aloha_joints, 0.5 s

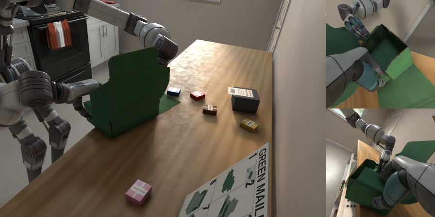R joints 36 40 -8 116 88 -68 -40, 611 -175 949, 15 41 -90, 36 83 44, 66, tips 21 15 153, 29 101 155, 6 102 155. L joints 86 38 -71 91 100 -64 -73, 721 43 891, 20 -11 -97, 35 94 -4, 0, tips 21 -47 152, 30 -63 155, 7 -64 153. Torso joints 477. Base. Camera 1086 -780 1416, -29 80 -52, 92 38 7
[1.503, 0.666, -1.243, 1.584, 1.750, -1.109, -1.273, 0.00, 0.021, -0.047, 0.152, 0.030, -0.063, 0.155, 0.007, -0.064, 0.153, 0.623, 0.692, -0.135, 2.017, 1.530, -1.185, -0.705, 0.55, 0.021, 0.015, 0.153, 0.029, 0.101, 0.155, 0.006, 0.102, 0.155, 0.477, 0.000, 0.000, 0.000]

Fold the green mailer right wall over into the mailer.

[1.498, 0.662, -1.257, 1.572, 1.755, -1.101, -1.283, 0.00, 0.024, -0.078, 0.139, 0.028, -0.041, 0.144, 0.007, -0.055, 0.148, 0.610, 0.688, -0.136, 2.008, 1.534, -1.182, -0.715, 0.56, 0.022, 0.015, 0.153, 0.029, 0.101, 0.155, 0.006, 0.101, 0.154, 0.479, 0.000, 0.000, 0.000]
